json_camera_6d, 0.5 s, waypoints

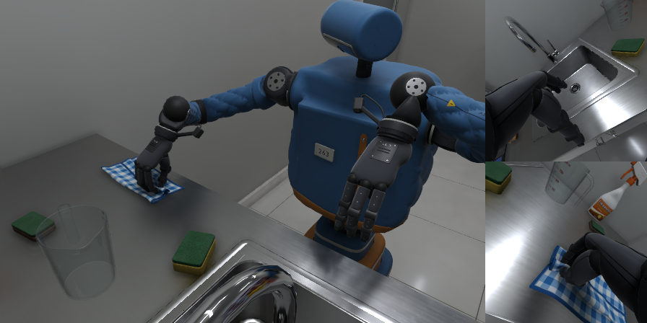R -235 70 965, 0 87 50, -67 37 -64, 1, tips 18 40 121, 24 57 123, 6 58 124, -13 56 121. L 212 86 633, 1 86 51, 63 -40 67, 96, tips 17 13 122, 29 -106 123, 6 -107 125, -18 -107 121. Camera 563, -1 -86 -51
{"right": {"position": [-0.235, 0.070, 0.965], "rotation": [0.745, 0.331, -0.580, -0.668, 0.374, -0.644], "gripper": 0.001, "thumb": [0.018, 0.040, 0.121], "index": [0.024, 0.057, 0.123], "middle": [0.006, 0.058, 0.124], "ring": [-0.013, 0.056, 0.121]}, "left": {"position": [0.212, 0.086, 0.633], "rotation": [-0.777, -0.313, 0.546, 0.630, -0.399, 0.667], "gripper": 0.096, "thumb": [0.017, 0.013, 0.122], "index": [0.029, -0.106, 0.123], "middle": [0.006, -0.107, 0.125], "ring": [-0.018, -0.107, 0.121]}}

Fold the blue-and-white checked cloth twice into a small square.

{"right": {"position": [-0.234, 0.068, 0.964], "rotation": [0.721, 0.347, -0.600, -0.693, 0.382, -0.611], "gripper": 0.022, "thumb": [0.016, 0.023, 0.124], "index": [0.025, 0.069, 0.125], "middle": [0.006, 0.070, 0.125], "ring": [-0.014, 0.062, 0.121]}, "left": {"position": [0.212, 0.086, 0.633], "rotation": [-0.777, -0.313, 0.546, 0.630, -0.399, 0.667], "gripper": 0.096, "thumb": [0.017, 0.013, 0.122], "index": [0.029, -0.106, 0.123], "middle": [0.006, -0.107, 0.125], "ring": [-0.018, -0.107, 0.121]}}
